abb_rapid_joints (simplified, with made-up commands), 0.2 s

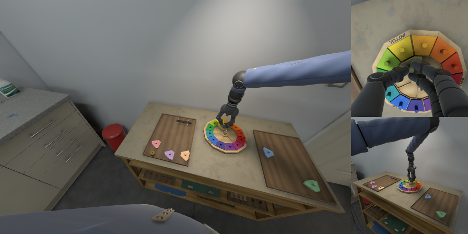R joints 107 22 -126 97 -59 12 -97, 797 -102 65, 0 0 -100, -18 -98 0, 0, tips 0 -11 176, 15 12 178, -15 8 177. Torso joints 710. Base. Camera 135 24 708, 66 25 -70, 35 -94 0
MoveAbsJ [106.9,22.2,-125.8,96.7,-59.3,12.0,-96.7], v10, fine, tool0;
g_MoveTo 0.0;
Set_thumb [0.0,-11.5,175.8];
Set_index [15.2,12.4,177.7];
Set_middle [-15.2,7.7,176.8];
Set_torso [709.7];
Set_base [0.0,0.0,0.0];

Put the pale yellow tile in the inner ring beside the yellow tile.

MoveAbsJ [106.6,22.1,-125.9,96.5,-59.1,11.7,-96.7], v30, fine, tool0;
Set_thumb [0.0,-9.5,175.0];
Set_index [15.2,9.3,176.6];
Set_middle [-15.2,7.5,177.0];
